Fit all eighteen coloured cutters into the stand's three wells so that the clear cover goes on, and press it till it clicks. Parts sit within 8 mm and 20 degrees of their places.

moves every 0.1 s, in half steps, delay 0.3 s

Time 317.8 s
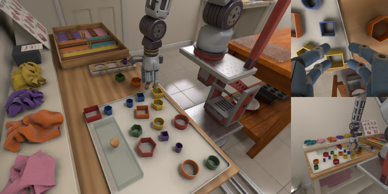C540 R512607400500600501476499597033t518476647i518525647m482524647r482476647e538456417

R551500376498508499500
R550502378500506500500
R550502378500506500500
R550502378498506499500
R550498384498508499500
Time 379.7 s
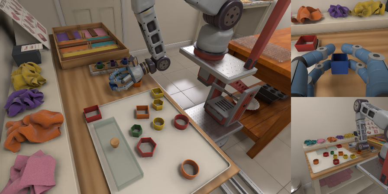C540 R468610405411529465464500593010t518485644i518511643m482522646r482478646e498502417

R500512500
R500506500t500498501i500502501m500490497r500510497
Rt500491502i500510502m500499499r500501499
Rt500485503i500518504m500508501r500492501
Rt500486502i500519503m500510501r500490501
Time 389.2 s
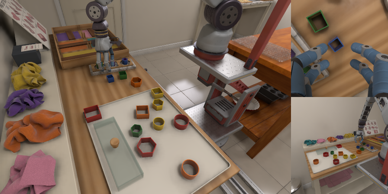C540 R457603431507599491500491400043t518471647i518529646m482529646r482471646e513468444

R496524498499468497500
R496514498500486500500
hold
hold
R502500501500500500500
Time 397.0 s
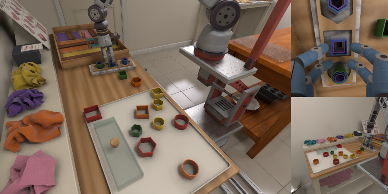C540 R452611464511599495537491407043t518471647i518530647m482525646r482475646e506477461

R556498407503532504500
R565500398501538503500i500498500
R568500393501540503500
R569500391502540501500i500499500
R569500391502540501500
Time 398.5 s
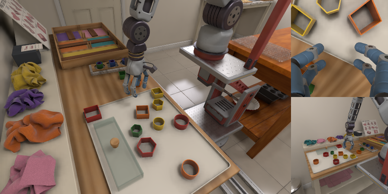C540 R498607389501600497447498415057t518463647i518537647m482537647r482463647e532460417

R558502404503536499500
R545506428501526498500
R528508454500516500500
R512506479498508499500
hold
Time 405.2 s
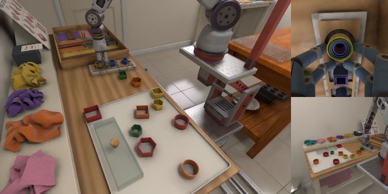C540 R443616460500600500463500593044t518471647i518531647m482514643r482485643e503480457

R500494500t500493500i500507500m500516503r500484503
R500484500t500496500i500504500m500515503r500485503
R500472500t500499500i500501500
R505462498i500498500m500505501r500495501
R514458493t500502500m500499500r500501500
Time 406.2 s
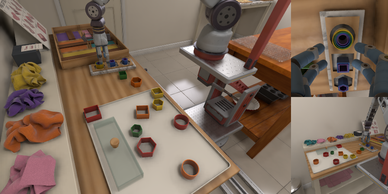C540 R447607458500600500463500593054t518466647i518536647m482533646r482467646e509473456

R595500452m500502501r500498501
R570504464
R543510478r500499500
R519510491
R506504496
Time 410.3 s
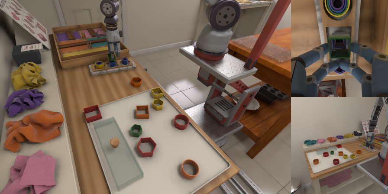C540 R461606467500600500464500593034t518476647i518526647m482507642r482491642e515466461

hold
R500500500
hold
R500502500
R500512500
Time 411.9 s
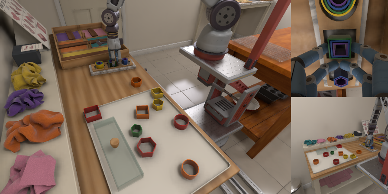C540 R461616467500600500463500593038t518474647i518528647m482508642r482490642e510473462

R502480501t500498500i500502500m500515503r500487503
R502466501t500496499i500504499m500515502r500487502
R503462493t500492499i500508499m500515501r500486501
R510466478500498500500t500490500i500511500m500514501r500486501
R529478447500494500500m500511500r500489500
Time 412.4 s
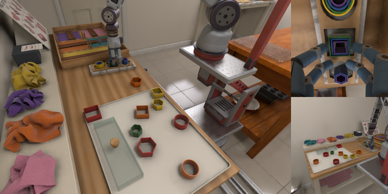C540 R461613467500600500463500593045t518470647i518531647m482522645r482477646e511471461

R547492418500492500500i500504500m500507500
R559500397500490500500t500499500r500497500
R564500386498488499500t500501500i500498500
R566498381498488499500t500501500
R566498381501490498500
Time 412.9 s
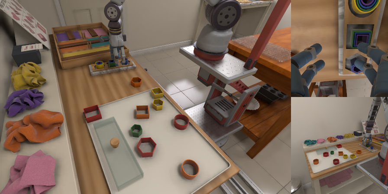C540 R468607454499600500460500591067t518459647i518542647m482539646r482460646e517464455

R564498382500490500500
R564500382498488499500
R564500382498488499500
R565500380498488499500
R564500382498488499500
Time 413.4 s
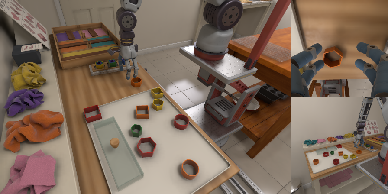C540 R486607423499600500450499587064t518460647i518540647m482540646r482460647e524459436

R564500382498488499500
R564500382498490499500
R564500382498490499500
R564500382498488499500
R564500382498488499500
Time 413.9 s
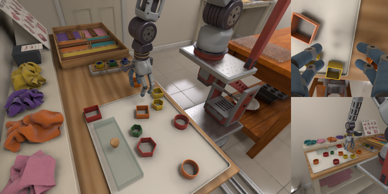C540 R503607391500600500441500581064t518460647i518540647m482540646r482460647e534459416

R563500379498490499500
R565500380501490498500
R565498380500488500500
R564498382498488499500
R563500384498488499500
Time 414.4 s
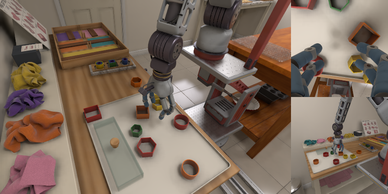C540 R520607360500600500434500575064t518460647i518540647m482540646r482460647e546461398

R563500384498490499500
R562500386498490499500
R556500394498490499500
R543506421498492499500
R528508449498494499500
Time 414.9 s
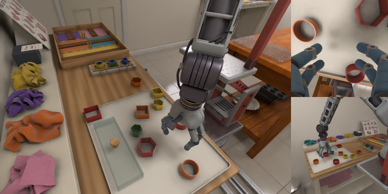C540 R535607332500600500427499568064t518460647i518540647m482540646r482460647e559468382

R514506475
hold
hold
hold
hold
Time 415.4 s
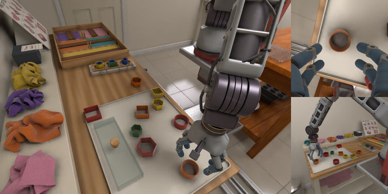C540 R545608313500600500422500563064t518460647i518540647m482540646r482460647e565475373

R499516502
R501534503
R501546503
R501544503
R499536502
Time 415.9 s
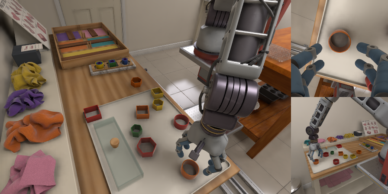C540 R545610314500600500423500563064t518460647i518540647m482540646r482460647e565475373

R499524502t500502500i500498500m500498501r500502500
R500512500t500505500i500495500m500495501r500505500
Rt500509500i500492500m500491500r500508500
R502502501t500510500i500489500m500489500r500511500
R502504501t500511500i500488500m500489500r500512500
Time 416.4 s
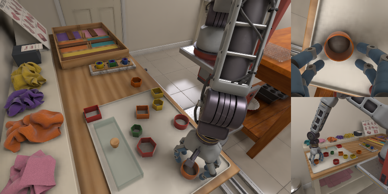C540 R545619314500600500423500563062t518461647i518539647m482539647r482461647e563481369

R500502500t500502499i500497499m500498499r500501499
R500498500t500505498i500492498m500496498r500503498
R500484500t500508497i500486496m500493497r500507497
R500464500t500510498i500485497m500491498r500509498
R496438509t500512498i500484497m500491499r500509499
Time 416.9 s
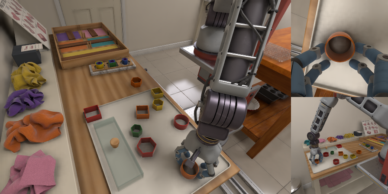C540 R545620314500600499423500563049t518469647i518534647m482527647r482473647e563482369

R485426522502502501500m500495499
R466440548502506501500
R448466575501508498500r500501500
R433486597501510498500
R426494607500510500500
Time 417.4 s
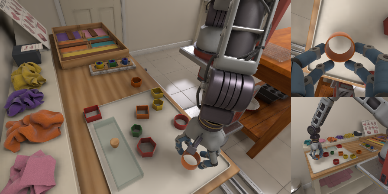C540 R543606317499600500423500564048t518469647i518533646m482517644r482482644e564474375

R425500609502510501500
R423500608502510501500
R423502608502512501500
R423500610500512500500
R423500608500510500500
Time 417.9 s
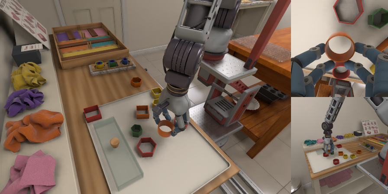C540 R525604343500600500429500571048t518469647i518533646m482517643r482482644e554464389

R423500610502510501500
R424500610502512501500
R426502611502512501500
R427500609502510501500
R425502609502510501500
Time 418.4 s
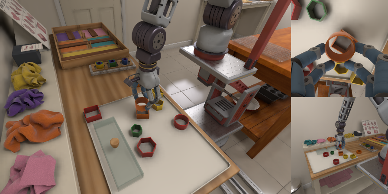C540 R505604372500600499437501578048t518469647i518533646m482517643r482482644e541460404

R424500610502510501500
R424500610502510501500
R425500609500512500500
R423502608500512500500
R423500608502510501500
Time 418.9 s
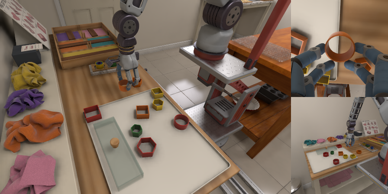C540 R485604402501600500445501583048t518469647i518533646m482517643r482482644e529460421

R423500608502510501500
R423500608501512503500
R423500610501512503500
R425500609502510501500
R425502604502510501500
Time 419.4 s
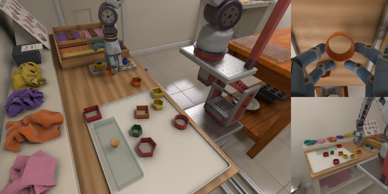C540 R465604430501600499454501589048t518469647i518533646m482517643r482482644e519464438

R438502590502508501500
R452504570500506500500
R472510540500504500500
R488518516
R496512503
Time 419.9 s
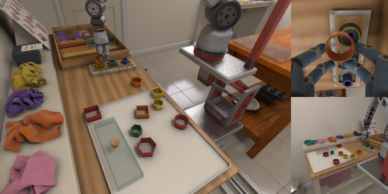C540 R447604455500600500461500592048t518469647i518533646m482517643r482482644e510471454

hold
R500500500
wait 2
R501506498
R500510496
R499514497
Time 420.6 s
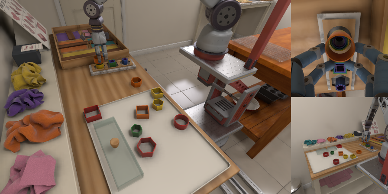C540 R443607460500600500463500593048t518469647i518533646m482517643r482482644e508475457

R500512500
R500508500
hold
hold
hold
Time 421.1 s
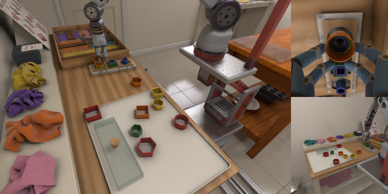C540 R444609460500600500463500593048t518469647i518533646m482517643r482482644e506476457

R500512500
R500522500
R500528500
R497526501t500508498i500488498
R497520501t500503500i500496500
R500514500t500499500i500501500
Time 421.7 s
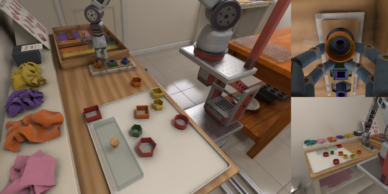C540 R444613460500600500463501593048t518469647i518533646m482517643r482482644e505478457

Rm500501500r500499500
R500504500t500499500m500502500r500498500
Rt500499500i500501500
R500498500t500497500i500503500m500504500r500496500
Rt500494500i500507500m500511502r500490502
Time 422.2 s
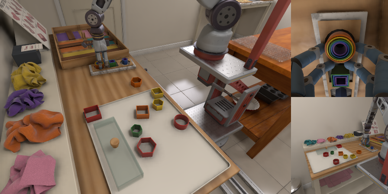C540 R443616460500600500463500593052t518468647i518535647m482517643r482482644e503481457

R500494500t500493500i500508500m500517503r500483502
R500482500t500496500i500505500m500516503r500484502
R503468499i500501500m500511501
R505460494i500498500
R508460482500498500500t500502500m500497500r500502500
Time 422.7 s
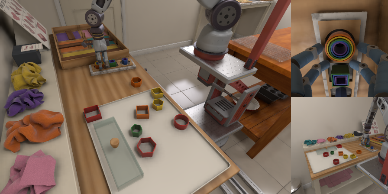C540 R443616460500600500463500593065t518461647i518542647m482531646r482469646e503480457

R524474454500494500500t500505500i500495500m500495500r500505500
R539490426500490500500i500495500
R550500402500486500500t500505500i500495500m500497500r500504500
R555500391500486500500t500504500i500495500m500498500
R559500386500484500500i500495500
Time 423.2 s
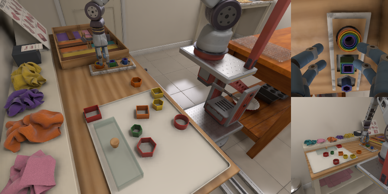C540 R447607453500600500460500592060t518464647i518540647m482534646r482465646e508474454

R561500387500484500500t500503500i500497500m500497500r500503500
R561500387498484499500t500501500i500497500m500499500r500501500
R559500386498484499500
R562500386501484498500r500499500
R560500385501484498500
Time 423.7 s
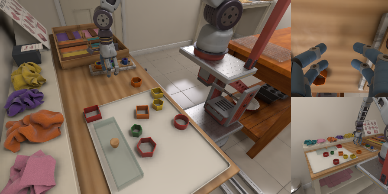C540 R460607427500600500449499586049t518469647i518533647m482532646r482469646e515468438

R560500385498484499500
R558500386498484499500
R559498386498484499500
R559500386498486499500
R559500386498486499500
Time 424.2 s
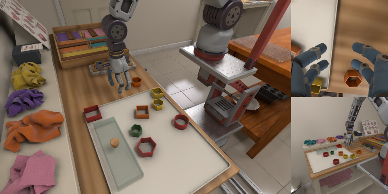C540 R478607394500600500436500577047t518469647i518532647m482531646r482469646e523466420

R558502386500484500500
R557500392500484500500
R553500401498486499500
R539502426498490499500
R525504452498494499500
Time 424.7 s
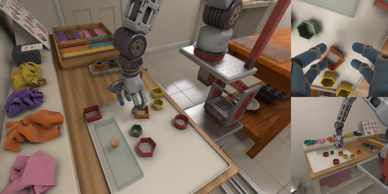C540 R494607364500600501426499567047t518469647i518532647m482531646r482469646e533467402

R511502476498496499500
hold
hold
hold
R499516502
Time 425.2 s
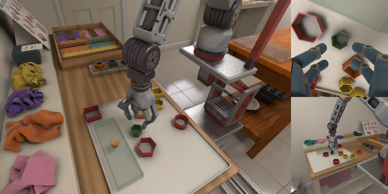C540 R501608349500600500421500561047t518469647i518532647m482531646r482469646e539470393

R500532500
R500544500
R500544500
R498538499
R500524500t500503500i500498500m500498500r500501500
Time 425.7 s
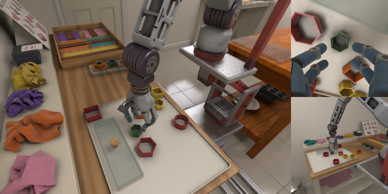C540 R501612349500600500421500561047t518469647i518532647m482531646r482469646e538472392

R500510500t500506500i500494500m500495500r500505500
R500504500t500509500i500491500m500492500r500508500
R500504500i500489500m500490500r500511500
Rt500502499i500498499m500497500r500504500
Rt500505498i500494498m500497499r500503499
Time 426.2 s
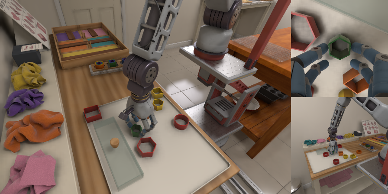C540 R501619349500600500421500561039t518473647i518529647m482528646r482471646e535477389

R500498500t500509497i500488496m500494497r500506497
R500482500t500511497i500485496m500491497r500509497
R499462502t500510497
R498438510500502500500t500511497i500484496m500494499r500505499
R494426526500504500500
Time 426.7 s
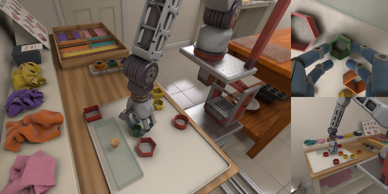C540 R501619349500600500421500561035t518476647i518526647m482519645r482481645e535477388

R488440563500508500500
R483468598500512500500
R478490622501514498500
R477498630502516501500
R475500634502518501500
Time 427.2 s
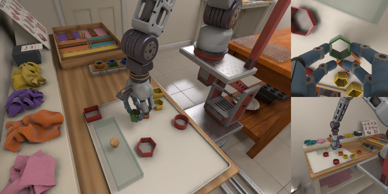C540 R499604359500600499424500565034t518476647i518526647m482512643r482487643e539466397

R477500635502516501500
R477502635501516498500
R476500637500516500500
R478500638502516501500
R478500638502518501500
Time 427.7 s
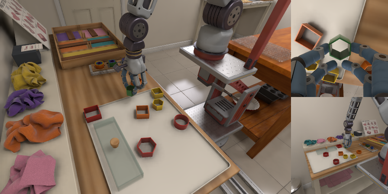C540 R493604394500600499434500575034t518476647i518526647m482511643r482487643e534459416

R479498636503518499500
R476498637502516501500
R477500635502516501500
R474502636502516501500
R474502636503516499500
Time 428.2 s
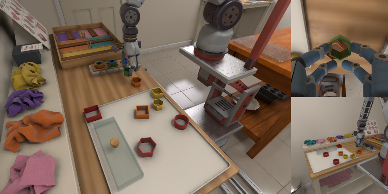C540 R487603430500600499447501585034t518476647i518526647m482511643r482487643e529456437

R478500633503516499500
R480500614502514501500
R484502587502510501500
R487512551502506501500
R496518522
